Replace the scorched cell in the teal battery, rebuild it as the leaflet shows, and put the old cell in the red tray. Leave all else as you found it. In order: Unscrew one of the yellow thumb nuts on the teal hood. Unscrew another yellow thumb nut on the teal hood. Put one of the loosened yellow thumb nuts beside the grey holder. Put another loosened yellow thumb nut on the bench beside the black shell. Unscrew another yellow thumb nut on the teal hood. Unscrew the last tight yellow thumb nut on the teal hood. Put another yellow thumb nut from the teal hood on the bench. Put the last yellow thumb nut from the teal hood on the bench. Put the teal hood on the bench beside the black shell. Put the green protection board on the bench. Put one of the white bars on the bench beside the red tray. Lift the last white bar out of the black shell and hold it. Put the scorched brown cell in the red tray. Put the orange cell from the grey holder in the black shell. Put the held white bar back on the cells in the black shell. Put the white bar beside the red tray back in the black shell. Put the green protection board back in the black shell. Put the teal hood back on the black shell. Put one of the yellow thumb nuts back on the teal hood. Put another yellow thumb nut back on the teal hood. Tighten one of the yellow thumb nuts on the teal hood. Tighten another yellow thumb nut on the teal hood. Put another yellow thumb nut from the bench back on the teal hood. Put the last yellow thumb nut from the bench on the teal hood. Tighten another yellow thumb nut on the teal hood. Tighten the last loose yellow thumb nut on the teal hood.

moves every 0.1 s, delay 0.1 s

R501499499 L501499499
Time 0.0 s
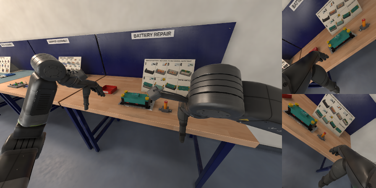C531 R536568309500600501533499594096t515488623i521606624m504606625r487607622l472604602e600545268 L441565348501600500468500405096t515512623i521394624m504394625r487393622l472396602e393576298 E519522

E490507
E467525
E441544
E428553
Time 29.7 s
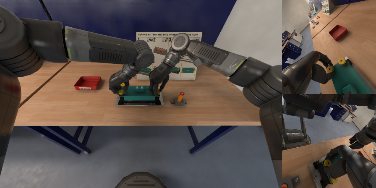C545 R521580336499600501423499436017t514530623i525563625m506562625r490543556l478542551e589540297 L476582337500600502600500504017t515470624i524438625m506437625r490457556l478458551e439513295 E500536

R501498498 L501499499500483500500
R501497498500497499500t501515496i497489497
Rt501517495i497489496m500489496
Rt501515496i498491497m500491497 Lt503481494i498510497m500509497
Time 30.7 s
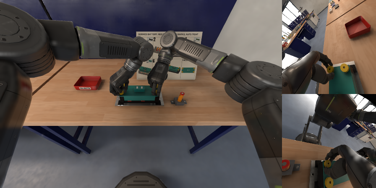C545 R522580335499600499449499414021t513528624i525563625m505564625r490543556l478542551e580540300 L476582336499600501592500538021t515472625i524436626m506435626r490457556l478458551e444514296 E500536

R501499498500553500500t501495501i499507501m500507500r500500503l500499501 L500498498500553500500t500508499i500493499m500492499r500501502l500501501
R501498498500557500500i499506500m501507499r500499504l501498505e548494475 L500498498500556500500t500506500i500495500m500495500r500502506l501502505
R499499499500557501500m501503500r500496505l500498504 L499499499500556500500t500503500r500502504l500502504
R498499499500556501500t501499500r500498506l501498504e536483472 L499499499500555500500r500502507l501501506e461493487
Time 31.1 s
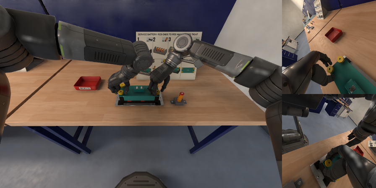C545 R522580336501600500406500465033t514523624i524570626m506571625r490543558l478541552e597539293 L476582336500600501595500470034t515478624i524430625m506429625r490458558l478459552e435508292 E500536

R498498498500551501500t501500500r500500504l501498503e524473475 L499499499500549500500t500499500
R498498498501545501500r500501503l501499503 L498499498500544500500r500501505l501500504
R498499498501542501500r500500502e506471484 L498500498500541499500l500500502
R498499499500541501500 L499499499500540499500
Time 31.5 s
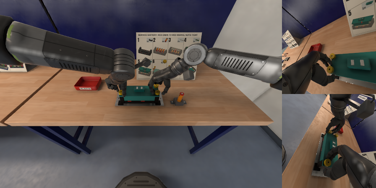C545 R523581337500600500407500538034t515522624i524571625m506572625r490541564l479538557e608530283 L477583337500600500550500414034t515478624i524429626m506429626r490460565l479461558e419507287 E500536

R498498499500540501500r500499501l500501501e490466491 L499499499501539499500e464512487
R499498499500540500500 L499499499501540500500m501500500
R499498499500541500500e484486505 L499499499500540500500
R499498500500543500500l500500501e484504515 L500500500500542499500
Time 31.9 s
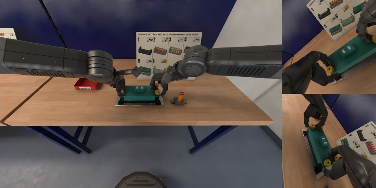C545 R523580337500600501444499583034t515522624i524571625m506572625r490540566l479539559e605516279 L477582336501600500494500400034t515478624i524429626m506429625r490460566l478461559e403512282 E500536

R500499500500543500500 L500500501500542499500
R501500500500542500500 L500499501500541500500
R501500499500541500500 L500499500500540500500
R500499499500541500500 L499499499500540500500
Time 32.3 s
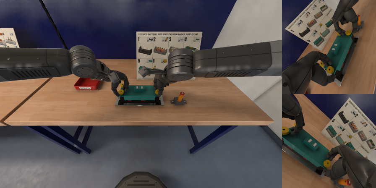C545 R524580337500600501502499600034t515522624i524571625m507571625r490540566l479539560e596515284 L477582336501600500438500422034t515478624i524429626m507429626r490460566l478461559e393521279 E500536

R499499498499541500500 L500499499500541500500
R499500498499543500500e459493513 L500499499500543500500
R500500498499547500500e455491510 L501500499500547500500
R501499499500551500500 L501499499500551500500
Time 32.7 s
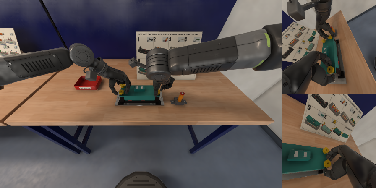C545 R524580336500600501558499581034t515522624i524571625m506571625r490540566l479539560e581511290 L477582335500600499405500470034t515478624i524429626m507429626r490460566l478461559e392532283 E500536

R501499499500554500500e457504511 L501499499500555500500
R501500499499555500500 L501499499500556500500
R501499498499557500500e466513510 L502499498500557500500e550505528
R501499498499556500500e470509506 L502499498500556501500
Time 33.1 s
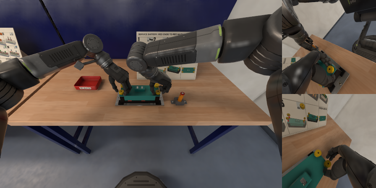C545 R524580335500600501599499516034t515522624i524571625m506571625r490540566l479539560e564512294 L476582335500600499411501546034t515478624i524429626m507429626r490460566l478461559e406540294 E500536

R500498498500540500500 L501498498500541501500
R500498498500517500500 L501499499500519501500
R501499498500503500500 L500499499
hold
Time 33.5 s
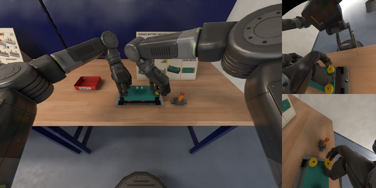C545 R524580334501600500592499461034t515522624i524571625m506571625r490540566l479539560e556514295 L476582335500600498450502587034t515478624i524429626m507429626r490460566l478461559e420540300 E500536

Rt500501500i500499500m500499500 Lt500499500i499502500m500502500
Rt500505500i500495500m500495500 Lt500495500i499506500m500506500
R501499500 Li500506500
Rt500505500i500495500m500495500 L500499498t499495500i500506500m500506500
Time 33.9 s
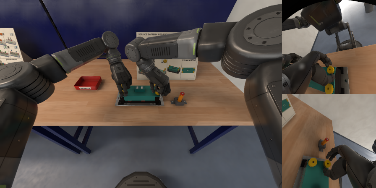C545 R524580334501600500592499461032t515524624i524570625m506570625r490540566l479539560e556515296 L476582335500600499451501587031t516477624i524431626m507431626r490460566l478461559e420540300 E500536

Rt500502500i500495500m500495500 Lt499495500i500506500m500506500
Rt500499500i500495500m500495500 Lt499500500i500506500m500506500
R500499499i500495500m500495500 Lt500501500i500507500m500501500
Ri500495500m500497500 Lt501493498i500504498m499503498
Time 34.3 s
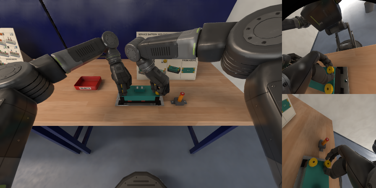C545 R524580334501600500592499461022t515526625i524564625m506564626r490540566l479539560e556515296 L476582335500600499450501587021t514473625i524438626m507437626r490460566l478461559e420540300 E500536

Rt500502500i499499500 Lt502483495i499506497m499506496r500499498l501500498
R500499499500484500500t501511498i499496499m500495498r500500499l500500499 L500499500501484500500t502478494i498507497m499508497r500500497
R500499499500461500500t502519495i498492497m499491496r500500497l501500497e512486493 L500498499501461500500t501483496i498507498m500506498l501500497e465498487
R500499499500447500500t502522493i498489496m499490495 L500498499500447500500t501483495i498508497m500508497r500500497
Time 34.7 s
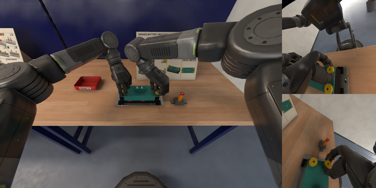C545 R524580334501600500595499469020t515526625i524562626m506562626r490540566l479539560e556514295 L476582335499600499443500582018t515472624i524439625m506438625r490460564l479461558e418540299 E500536

R500499499500443500500m499490495r500500497 L500498499500443500500t501485496r500500497l500500498e453493473
R501499499500445500500t501521493i498487495m500489495r500500497l501500497 L500498499500444500500t503483495i498509497m500510496r500500497l500500498
R501498499500445501500e539491487 L500498500501445499500t503481494i498510497m499511496r500500497l500500498
R501499499500450501500m500490496r500500497 L500499500501449499500t503479493i498511496m499512495r500500497l500499498e475476474
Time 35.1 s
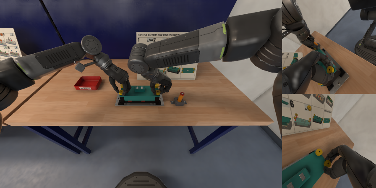C545 R524580336501600500588499547018t516529624i523562626m506561625r491540562l479539556e568508291 L477583335499600499401499517018t514471624i524439625m507437626r490460561l479460555e399538290 E500536

R501499499501455500500r499500497l500500498 L500498499501454499500l500499498
R501499499501458500500 L500498499501457500500m500511495r500499498l500499498
R501499499500461500500e537509490 L501499499500460500500l500499498e502470488
R501499499500463500500t500521493r500501498l500501499 L501499499500462500500
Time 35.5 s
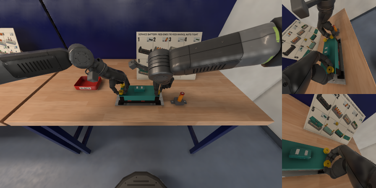C545 R524580336500600501538499592017t516528624i524562625m506560625r490539559l479539553e585508286 L477582335501600499413500450017t514471624i524439625m506437625r491460558l479459553e391527280 E500536

R501498499500462500500 L500499498500462500500i498510497r499499499l500499499
R501498499499461501500e534517489 L500499498500460500500e514484504
R501499499499458501500t499521493i498487496r500501499l500501499 L500499498500457500500e517500514
R501499499500458501500 L501499499500456500500t504480493r500498499e522502519
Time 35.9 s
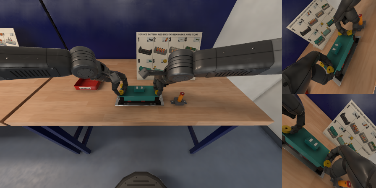C545 R523580337500600501482499598017t516529624i524562625m506561625r490540557l479540552e599513282 L477582336501600500453500412018t514470624i524439625m507437625r490459557l478458551e395517278 E500536

R502498499500459501500 L501499499500457500500
R502498499500460500500r500502499l500501499 L501499498500459501500
R502499500499460500500 L501499498500460501500
R502499500499460500500 L501499499500459500500e539489515
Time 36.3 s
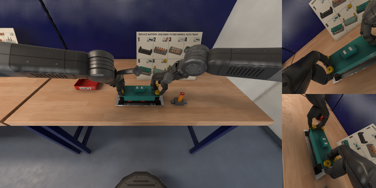C545 R523580337500600501429499571017t515529624i524562626m506561625r490541556l478541551e608523279 L477582336501600501513501401018t514471624i523439626m507437625r490457556l478458551e406515285 E500536

R502499499499458501500 L501499499499457500500
R501499499499455500500 L500499499499454501500e546490512
R501499499498451500500 L500499499499450501500
R501499499498446500500 L500499499500446500500e543503513
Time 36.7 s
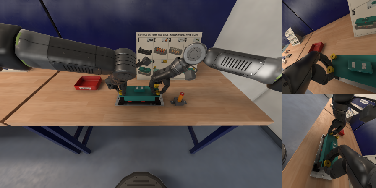C545 R522580337500600501401499517017t515529624i524562626m506561625r490543556l478542551e607534285 L477582337501600502568501427018t515471624i523439626m507437625r490457556l478458551e422511290 E500536

R501499499499444500500 L500499499500445500500t502482495i499510497m499511496
R501499499499443500500t500519494r499501500e450507527 L500499498500443500500t503480494i498511496m499512495e536509510
R502499500499443499500 L501499498500443500500e534507507
R501498500499455499500 L502499499500455500500m499511495
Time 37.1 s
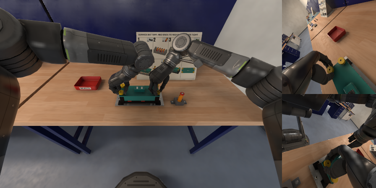C545 R521580336499600501419499441017t515530624i524562626m506561625r490543556l478542551e591540296 L476582336499600502600501499018t515471624i524439626m506437625r490457556l478458551e438513295 E500536

R501498499499478499500 L502499499500478499500i498511496
hold
R502499499499499499500
hold
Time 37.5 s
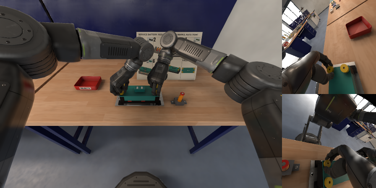C545 R522580335499600500450500414017t514530624i524562626m506561625r490543556l478542551e580540300 L476582336499600501592501540017t515470624i524439626m506437625r490457556l478458551e444515296 E500536

hold
Rt500510498i499493498m500494498 L501499499t501490497i499506498m500506498
R501499500t501500500i500499500m500499500 Lt500499500i500499500m500501500
Rt500499500i500501500m500501500 Lt500501500m500499500
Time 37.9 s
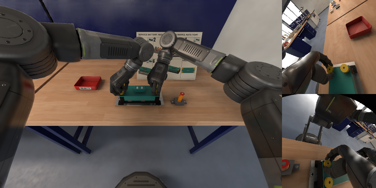C545 R522580335499600500450499413017t514530624i524562626m506562626r490543556l478542551e580540300 L476582336499600501592501540018t515470624i524438626m506437625r490457556l478458551e444515296 E500536

R501499500500504500500t500498500i500501500m500501500 L501499499500505500500t500501500i500498500m500499500
R501499499500524500500i499502499m500502499 L501500499500524500500t500502500i500498500m500498500e494493496
R502499499499545500500t500497500m500502500 L500499499500544500500t500503500i500498500m500498500
R502499498499555500500t500494500i499508499m500508499r500498503l500499503e548497479 L500498499500554500500t500507500i499492499m500493499r500502503l501502502e477484489
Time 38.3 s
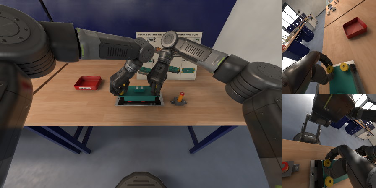C545 R521580336499600501439500421022t514528624i525565626m506565626r490543556l478542551e583540299 L476582336499600501597501526022t515472624i524435626m506435626r490457556l478458551e443513296 E500536

R500499498499558500500t500495500i499508499m500508499r500499503 L500498499500557500500t500505500m500494499r500503504l501503503
R499498498499557501500i499507499r500498506l501498506e541488473 L499498499500555500500t500503500i500495500m500496500r500501505l500502505e465489487
R499498498499556502500i500501500m500501500r500499504l501499504 L498499499500554500500r500501503
R499498498499551502500t501500500i500498500l500500503e523474476 L498499499500550500500l500500502
